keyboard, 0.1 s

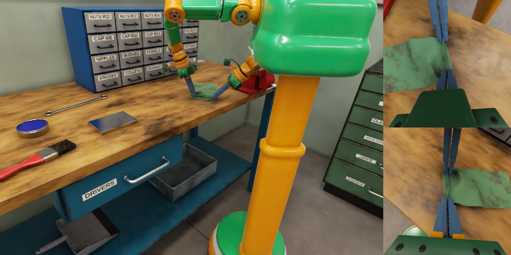R 119 397 1034, -64 74 20, 19 -10 98, 2. L 27 396 1048, 38 92 1, -19 9 -98, 2. Camera 1293, 2 48 88, 100 -4 0

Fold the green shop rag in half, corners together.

R> s2 x1 L> s2 x1
